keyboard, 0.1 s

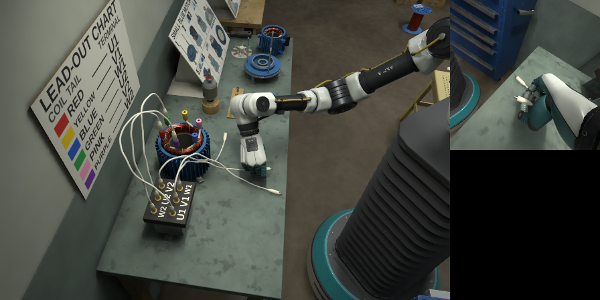R 122 888 653, 26 96 -3, 0 -3 -100, 1, tips 18 34 107, 18 56 108, 6 44 68, -10 41 60, -21 40 55. Base. Camera 911, 0 77 64, 100 0 0

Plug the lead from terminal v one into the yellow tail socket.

> x1
